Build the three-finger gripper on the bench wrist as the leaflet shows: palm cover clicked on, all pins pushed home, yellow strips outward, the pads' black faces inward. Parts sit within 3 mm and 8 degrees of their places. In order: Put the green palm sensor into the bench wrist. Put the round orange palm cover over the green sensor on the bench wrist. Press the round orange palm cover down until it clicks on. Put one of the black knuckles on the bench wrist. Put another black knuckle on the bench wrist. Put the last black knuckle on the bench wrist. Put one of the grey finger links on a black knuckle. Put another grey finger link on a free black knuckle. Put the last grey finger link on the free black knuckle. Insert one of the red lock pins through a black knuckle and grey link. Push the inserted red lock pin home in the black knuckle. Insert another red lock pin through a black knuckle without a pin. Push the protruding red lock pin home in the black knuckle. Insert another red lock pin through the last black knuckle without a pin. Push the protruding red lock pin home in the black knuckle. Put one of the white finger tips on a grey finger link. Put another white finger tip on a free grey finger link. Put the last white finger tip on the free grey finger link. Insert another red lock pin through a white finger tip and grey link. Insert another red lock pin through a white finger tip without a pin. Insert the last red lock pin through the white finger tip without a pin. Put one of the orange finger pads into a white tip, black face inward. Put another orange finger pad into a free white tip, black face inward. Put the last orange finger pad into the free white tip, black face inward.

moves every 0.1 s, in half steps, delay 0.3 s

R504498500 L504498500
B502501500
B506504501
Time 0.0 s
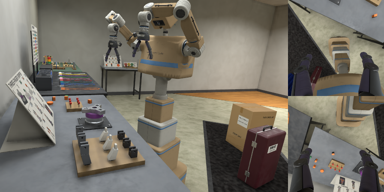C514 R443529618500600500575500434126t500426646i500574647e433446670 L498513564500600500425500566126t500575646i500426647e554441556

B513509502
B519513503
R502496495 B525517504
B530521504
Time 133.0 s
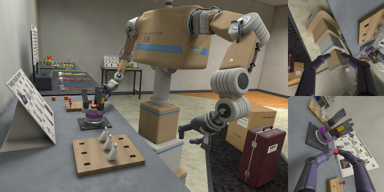C514 R441579537478512403450413501009t500487646i500513647e468518633 L546577407472572563406466497026t500521646i500479647e580484403

R569498425537520539500e566530459
R549492416544520530500
R523484418544518519500
R505478425543516511500
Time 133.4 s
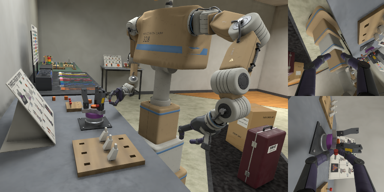C514 R459581524460516410487402488009t500487646i500513647e485525626 L546577407472572563406466497026t500521646i500479647e580484403

R491480450534512504500
R486488475520506501500
R488492492508502499500
hold
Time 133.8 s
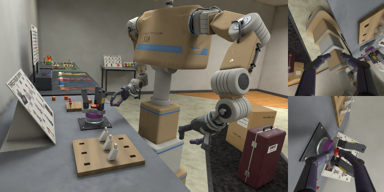C514 R463578506446537424496409458009t500487646i500513647e497532613 L546577407472572563406466497026t500521646i500479647e580484403

hold
hold
hold
hold
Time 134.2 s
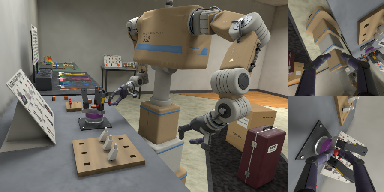C514 R461577504445542428495412453009t500487646i500513647e499533609 L545577407472572563406466497026t500521646i500479647e580483403

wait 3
R496496510
R489494515501498502500
R490496513
R490496508500500500500
R491498504
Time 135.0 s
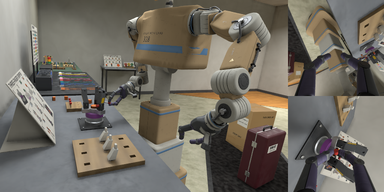C514 R460577505445542428495412453009t500487646i500513647e499533609 L546577407472572563406466497026t500521646i500479647e580483403

R490498502
R492498501
R494498502
R497498503
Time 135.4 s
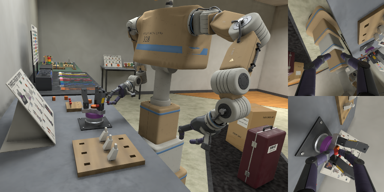C514 R458577506445542428496412453009t500487646i500513647e497533611 L546577407472572563406466497026t500521646i500479647e580483403

hold
hold
hold
hold
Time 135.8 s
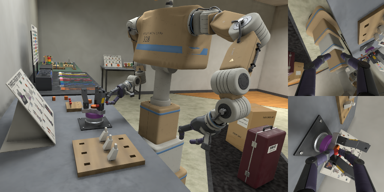C514 R457577506445542428496412452009t500487646i500513647e496533611 L546577407472572563406466497026t500521646i500479647e580483403

R493496503499500498500
R484496504500500496500
R484496504
R488496503
R493498503
hold
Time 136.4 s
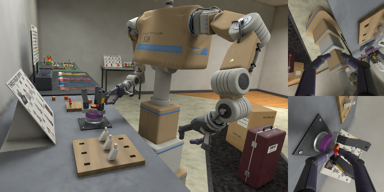C514 R455576506446543428494412452009t500487646i500513647e495533611 L546577407472572563406466497026t500521646i500479647e580483403

hold
hold
hold
Rt500505498i500492497
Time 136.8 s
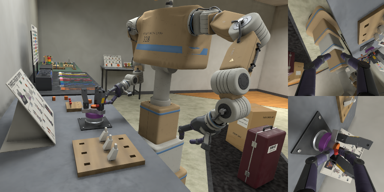C514 R453576506446543428494412452009t500487646i500513647e494533611 L546577407472572563406466497026t500521646i500479647e580483403

Rt500502499i500497499
R501498504t500499500i500501500
Rt500497500i500503500
Rt500495500i500505500
R501498502t500492500i500508500
Rt500495500i500506500
Ri500503499
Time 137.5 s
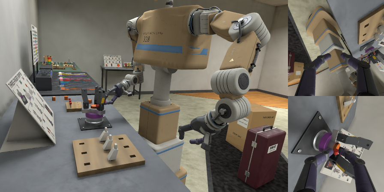C514 R454576506446543428494412452014t500485646i500515647e494533612 L546577407472572563406466497026t500521646i500479647e580483403

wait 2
R501498504
R510498503
R517496500
R523492497
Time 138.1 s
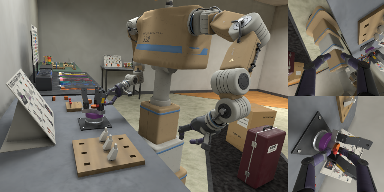C514 R454576506446543428494412452026t500479646i500521646e494533611 L546577407472572563406466497026t500521646i500479647e580483403

R522486496
R512482493
R499480492
R488486496
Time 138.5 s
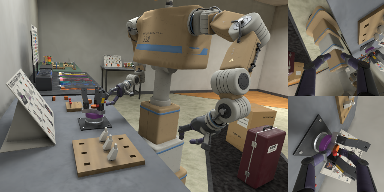C514 R457576506446543428494412452026t500479646i500521646e496533611 L546577407472572563406466497026t500521646i500479647e580483403

R482494503
R480496504
R480496504
R480498504
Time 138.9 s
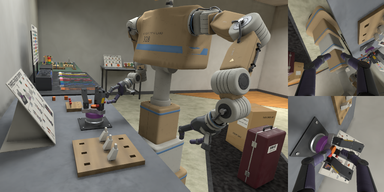C514 R457573504446543428494412452026t500479646i500521646e497533610 L546577407472572563406466497026t500521646i500479647e580483403

R480498504
R484498504
R491498504
R495498504
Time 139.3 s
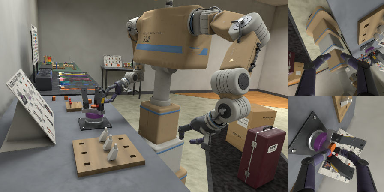C514 R453572504446543428494412452026t500479646i500521646e494534610 L546577407472572563406466497026t500521646i500479647e580483403

hold
R508498503
R514498503
R520498501
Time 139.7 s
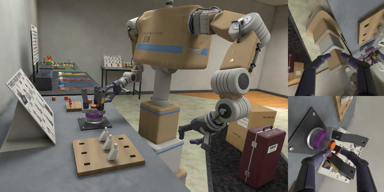C514 R450572504446543428494412452025t500479646i500521646e492534611 L546577407472572563406466497026t500521646i500479647e580483403

R522498500
R515498500
R505498502
hold
